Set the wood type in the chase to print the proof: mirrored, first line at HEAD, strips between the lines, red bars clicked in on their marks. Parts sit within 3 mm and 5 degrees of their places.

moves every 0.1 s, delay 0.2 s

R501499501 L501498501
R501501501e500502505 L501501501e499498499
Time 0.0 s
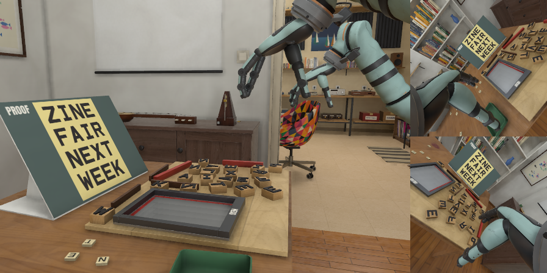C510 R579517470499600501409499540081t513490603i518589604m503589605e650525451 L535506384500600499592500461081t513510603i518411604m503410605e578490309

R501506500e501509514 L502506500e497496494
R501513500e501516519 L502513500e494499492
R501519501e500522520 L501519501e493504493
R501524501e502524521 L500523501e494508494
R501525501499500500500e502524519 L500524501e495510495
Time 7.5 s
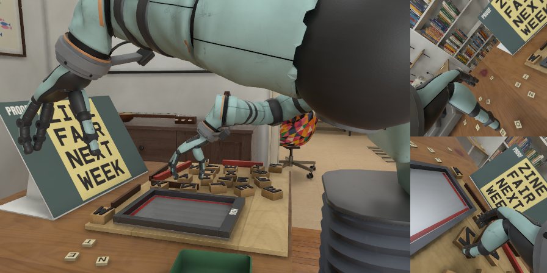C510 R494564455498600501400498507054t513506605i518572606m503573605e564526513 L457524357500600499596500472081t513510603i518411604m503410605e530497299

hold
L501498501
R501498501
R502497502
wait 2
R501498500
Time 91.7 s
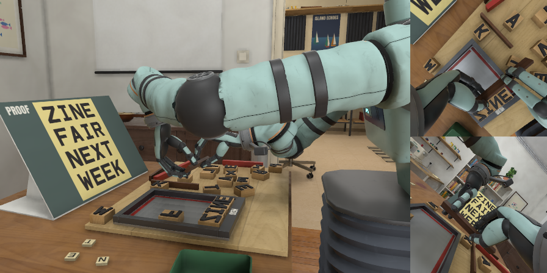C510 R502550440439579509425439526003t513530604i518546605m503546605e574551498 L497549426580558483557418489016t511476605i517447605m503447605e507509363

Lt500505500i500494500m500494500
Lt501508500i500491500m500491500
Lt501506500m500493500
hold
hold
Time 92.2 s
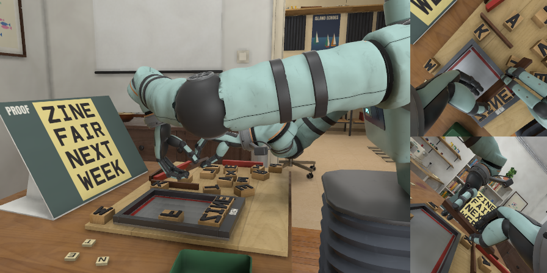C510 R502550440439579509425439526003t513530604i518546605m503546606e574551498 L497549426580558483557418489029t512482605i517440605m503440605e507509363

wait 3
L495495498
L489491495
L485487490
L483485483500500501500
L483484474501501506500e498496481
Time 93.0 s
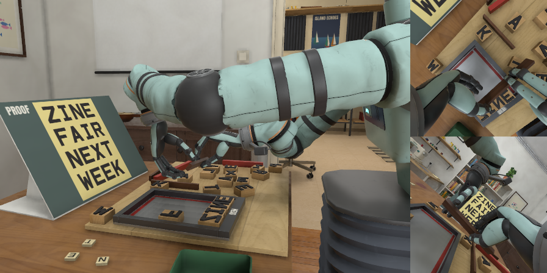C510 R502550440439579509425439526003t513530604i518546605m503546606e574551498 L494548425580558484557418489034t512484605i518437605m503437605e507508363

L484484465502501512500
R501498499 L484485460503501515500
R501498498500500499500 L484485459503502516500
R501500495499500496500 L485487460503502517500e508507463
R501501491499500492500 L484489461504502517500
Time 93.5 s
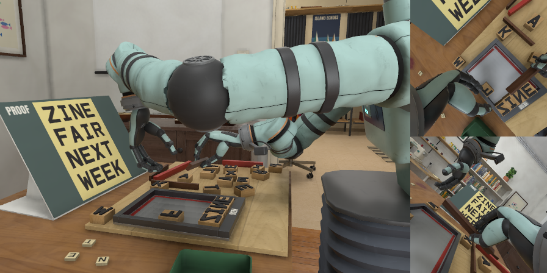C510 R502550440439579509425439526003t513530604i518546605m503546606e574551498 L483541409570570485569429486034t512484605i518437605m503437605e506505348

R500501487499500489500 L483489461504502516500
R500501486498500488500 L483490461503502515500
R500500487498500488500 L482491461503502516500e514515472
R500500487498500488500 L482491462504502516500
R500501486498500489500e494501476 L483491463504501515500
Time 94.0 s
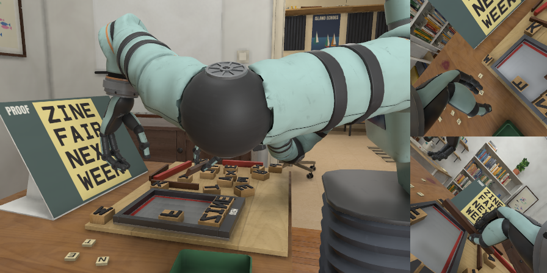C510 R502551435453588507416453527003t513530604i518546605m503546606e573553489 L473536387543590489587455479034t512484605i518437605m503437605e512509327

R501502487499500489500 L484491465503501515500
R501502488499500488500 L486492468503501514500
R500503487498500488500t502511497 L488493471503501512500e514514487
R500505488498500488500 L490494476502501510500
R500507490499500488500e493495484 L493496481502501508500
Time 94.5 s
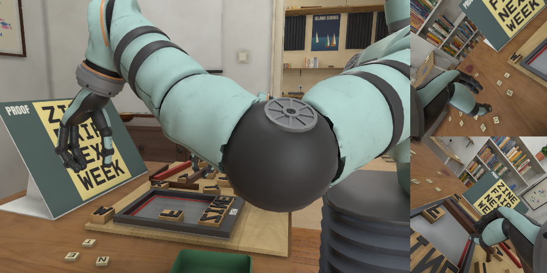C510 R503554427475597504408475528003t513530604i518546605m503546606e570555474 L462532367515599496595484474034t512484605i518437605m503437605e522516313

R500509492499500489500e490492494 L495496485501501507500
R500510495498500490500e490492499 L496496489501500505500
R500510496e493494504 L499497494501500503500
R501510497e495496507
R501506499500500500500
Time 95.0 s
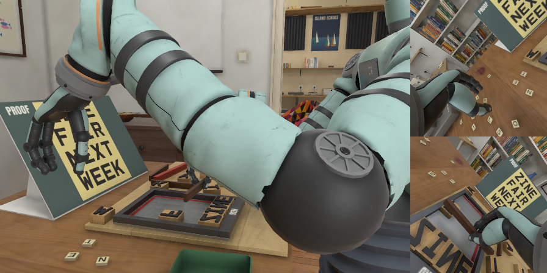C510 R503559421497600501404497529003t514530605i518546605m503546606e567553466 L456530356501600500596499472034t512484605i518437605m503437605e528521308

L501498501
hold
hold
L502498501
hold
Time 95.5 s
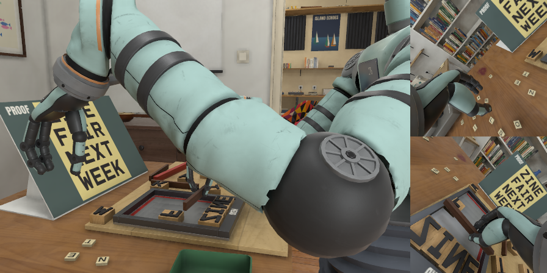C510 R502562420498600501404498529003t514530605i518546605m503546606e566552468 L456530356499600500596500472034t512484605i518437605m503437605e528521308

hold
hold
hold
L502498501
L502498502
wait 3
Re492493508
R502498500e482481521
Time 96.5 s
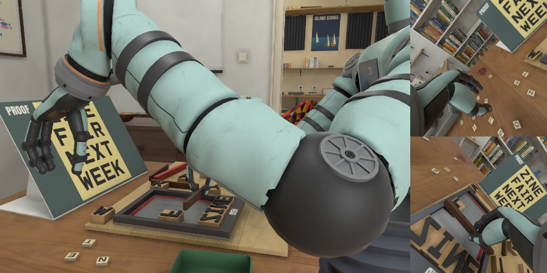C510 R502562420498600501404498529003t514530605i518546605m503546606e566552468 L456530356499600500596500472034t512484605i518437605m503437605e528521308

Re475471529
R501498501e472464529
Re472458526
Rt500511496e474453522
Re481461515
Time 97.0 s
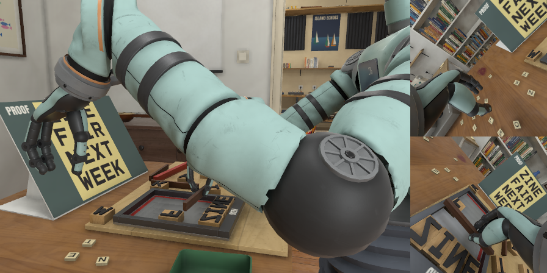C510 R502562420497600501404497529003t514530605i518546605m503545605e557541479 L456530356500600500596500472034t512484605i518437605m503437605e528521308

R501497502
hold
hold
hold
R501501501500498500500
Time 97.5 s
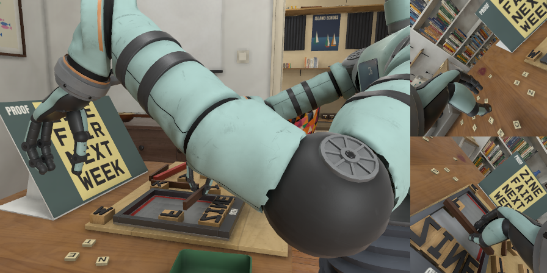C510 R502562420498600501404498529003t514530604i518546605m503545605e549526486 L456530356499600500596500472034t512484605i518437605m503437605e528521308

R501504502501496500500
R501506503501495500500
R501506503501495500500
R501507502
R501508501
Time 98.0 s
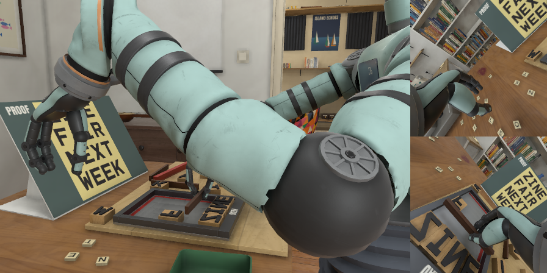C510 R502565421498600502403498523003t514530604i518546605m503545605e550527487 L456530356499600500596500472034t512484605i518437605m503437605e528521308

R501508501
R501507500
R502506499
R502505499
R501503499
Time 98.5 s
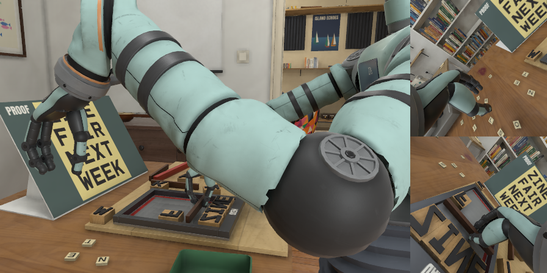C510 R502570421498600503402498522003t514530604i518546605m503545605e551529487 L456530356500600500596500472034t512484605i518437605m503437605e528521308

R501501499
R501500499
hold
R501499500
hold
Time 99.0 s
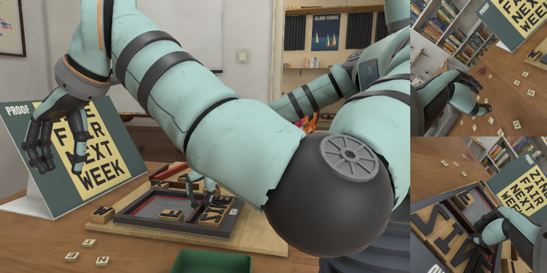C510 R502572420498600503402498522003t514530604i518546605m503545605e551530486 L456530356499600500596500472034t512484605i518437605m503437605e528521308

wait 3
Rt500506498i499496499m500498499
Rt501500500i500499500m500499500
Rt500499500i500501500m500501500
Rt500498500i500502500m500502500
Rt500498500i500503500m500503500
Rt500497500i500503500m500503500
Rt500495500i500503500m500503500
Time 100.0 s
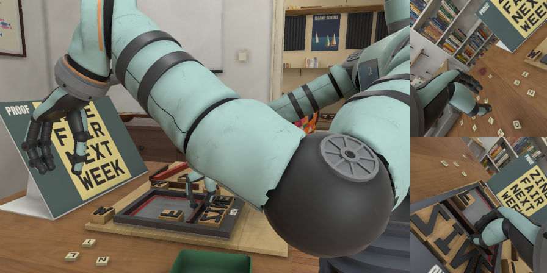C510 R502572420498600503402498522006t514529605i518548605m503547606e551530486 L456530356500600500596500472034t512484605i518437605m503437605e528521308

hold
Rt500494500
Rt500493501
Rt500493501
R502499500t500492501
hold
Rt500492501
hold
